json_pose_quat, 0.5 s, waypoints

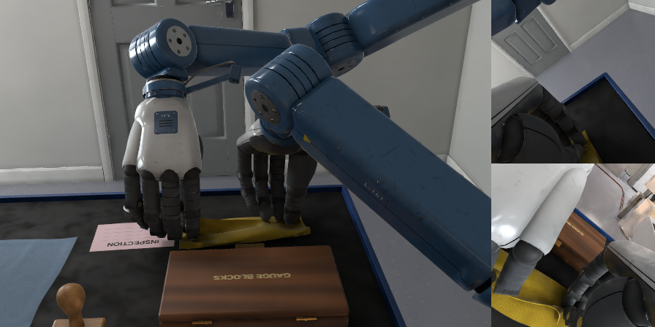R 786 158 21, 0 0 -100, -5 100 0, 0, tips 21 66 172, 30 79 177, 6 76 176, -18 75 173, -39 78 155. L 622 136 21, 0 1 -100, -4 100 1, 0, tips 20 -64 173, 30 -80 177, 6 -77 176, -18 -76 173, -39 -78 155. Camera 702 853 453, -1 -90 -43, -100 3 -2
{"right": {"position": [0.786, 0.158, 0.021], "rotation": [0.001, 0.027, -1.000, -0.002], "gripper": 0.000, "thumb": [0.021, 0.066, 0.172], "index": [0.030, 0.079, 0.177], "middle": [0.006, 0.076, 0.176], "ring": [-0.018, 0.075, 0.173], "little": [-0.039, 0.078, 0.155]}, "left": {"position": [0.622, 0.136, 0.021], "rotation": [0.001, 0.018, -1.000, -0.004], "gripper": 0.000, "thumb": [0.020, -0.064, 0.173], "index": [0.030, -0.080, 0.177], "middle": [0.006, -0.077, 0.176], "ring": [-0.018, -0.076, 0.173], "little": [-0.039, -0.078, 0.155]}}

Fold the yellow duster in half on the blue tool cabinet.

{"right": {"position": [0.786, 0.149, 0.021], "rotation": [0.000, 0.027, -1.000, -0.002], "gripper": 0.016, "thumb": [0.021, 0.047, 0.176], "index": [0.030, 0.085, 0.178], "middle": [0.006, 0.085, 0.178], "ring": [-0.018, 0.085, 0.173], "little": [-0.039, 0.087, 0.155]}, "left": {"position": [0.622, 0.128, 0.021], "rotation": [0.000, 0.018, -1.000, -0.004], "gripper": 0.015, "thumb": [0.021, -0.049, 0.176], "index": [0.030, -0.084, 0.178], "middle": [0.006, -0.083, 0.178], "ring": [-0.018, -0.084, 0.173], "little": [-0.039, -0.087, 0.155]}}
